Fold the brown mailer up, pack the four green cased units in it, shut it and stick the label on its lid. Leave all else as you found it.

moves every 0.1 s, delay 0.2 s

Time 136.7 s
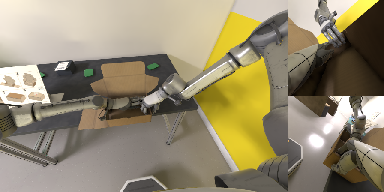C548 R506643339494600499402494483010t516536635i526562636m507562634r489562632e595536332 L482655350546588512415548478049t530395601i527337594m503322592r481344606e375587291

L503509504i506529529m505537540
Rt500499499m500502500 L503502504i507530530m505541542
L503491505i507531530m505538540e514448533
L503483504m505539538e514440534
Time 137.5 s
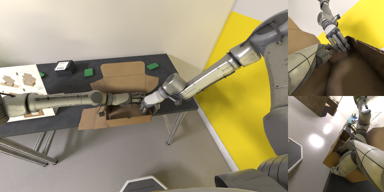C549 R507644338495600498402494483024t515530634i525571636m507570635r489571631e595536331 L482646350544589511414545478029t530395601i531358617m507342618r481344606e375574295

L499483499i498487491m499503502e504474507
Li497480486m498483489e505490505
Li496481486m498477482
Li497488489m498481484
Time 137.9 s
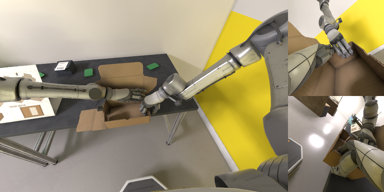C549 R507643338494600499402494483024t515530634i525571636m507571635r489571631e595536331 L482638349539592509411540478015t530395601i534367622m507361631r481344606e376558299

Li498493493m499490489
L500499498m500495494
R499488498500500499500 L486498491500500499500
R497473496501499498500 L468495483500500498500
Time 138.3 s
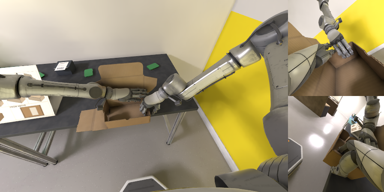C549 R507644338494600499402494483024t515530634i525571636m507571635r489571631e595536331 L482638349538592509411539479038t530395601i529346606m505337613r481344606e377557300

R494463494501499497500 L455493476
R494460494501499496500 L452492474501500499500e463515453
R497461497501500494500 L454493474e468508455
R500464502501501491500 L457493474499502501500e473500459
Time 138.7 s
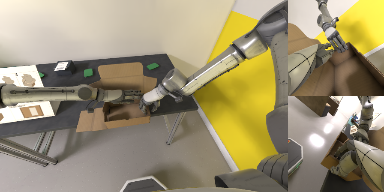C549 R505633337497600500402497482024t515530634i525571636m507571635r489571631e591521328 L468636343540591510411541479039t530395601i529345605m505335610r481344606e362562283

R501471505501502489500 L457492473498503503500e477497460
R502478506502502490500 L457491472498503504500e480493461
R502487503502502493500e479479494 L457492471499503504500e483488463
L458492471499503504500e485484464
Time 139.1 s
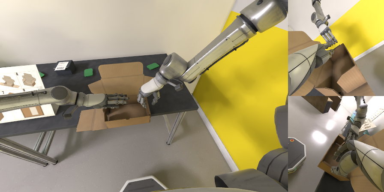C549 R506620338508600501402508483024t515530634i525571636m507571635r489571631e582504325 L452633333538592509410539481039t530395601i529345605m505335610r481344606e354561269

R502499500500500499500 L458493474498503504500
L458495476498503504500
L456500480498502503500
L454504482498501503500
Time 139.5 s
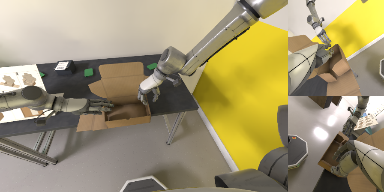C549 R506616339514599503402514485024t515530634i525571636m507571635r489571631e578498323 L431629321533594507407533484039t530395601i529345605m505335610r481344606e346553249

L453507486499501503500e497491483
L453510489499501503500
L452512491499500503500
L452514491499500503500
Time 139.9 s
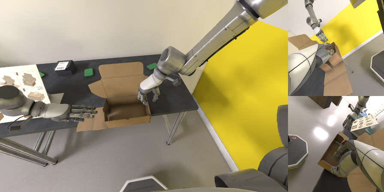C549 R506616339514599502402514485024t515530634i525571636m507571635r489571631e578498323 L414631314530595505406530485039t530395601i529345605m505335610r481344606e345550241

L466510494499500503500
L485504497
hold
hold
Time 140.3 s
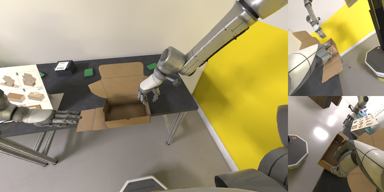C549 R506616339514599503402514485024t515530634i525571636m507571635r489571631e578499323 L395636311527596505405527485039t530395601i529345605m505335610r481344606e344549236

L501499499
hold
Rt500501500i500502500
Rt502513500i501514501m500509503r500502501
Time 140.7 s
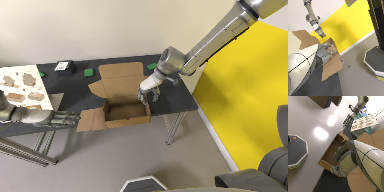C549 R506616339514599502402514485024t515530634i525571636m507571635r489571631e578499323 L394636311526597504405526485039t530395601i529345605m505335610r481344606e344549236

Rt506535494i502547495m500533505r499513503
Rt511558479i503567481m499567495r497546499
Rt512557471i502559475m498577478r494572481
Rt510542472i501536476r493567471
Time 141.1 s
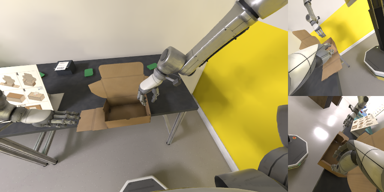C549 R506616339514599502402514485026t517543634i527589637m507582639r489575633e578499323 L394636311526597504405526485039t530395601i529345605m505335610r481344606e344549236

Rt504519485i500517485
Rt501505496i500509491m499510490
Rt501503497m500507492r500504496
R501502499500500498500e494501503 L497505499
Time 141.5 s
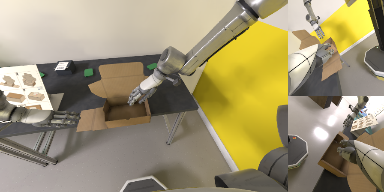C549 R506616339514599503402514485037t530602604i529650609m505658618r481653609e578499323 L394636311526597504405526485039t530395601i529345605m505335610r481344606e344549236

R501508500501501491500e479501506 L485521497500500502500
R501516502502502486500e466502509 L473535495499500503500
R500526503502503486500e462509513 L464539494
R499535502501502490500e466519516 L461535494500500500500
